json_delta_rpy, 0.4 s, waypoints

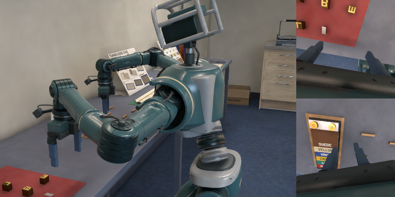R 452 -134 95, -1 0 -100, 33 -94 0, 41. L 311 388 115, 0 0 -100, -2 -100 0, 109. Base. Camera -267 1193 557, 35 -90 -26, -93 -36 0

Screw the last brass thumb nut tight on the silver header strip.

{"right": {"position": {"x": -47.3, "y": -57.1, "z": 29.4}, "rotation": {"roll": 0.0, "pitch": 0.2, "yaw": 0.1}, "grip": 0.64}, "left": {"position": {"x": -0.1, "y": -0.1, "z": 0.1}}, "base": {"forward": -0.1, "left": -0.1, "turn_left": 0.0}}
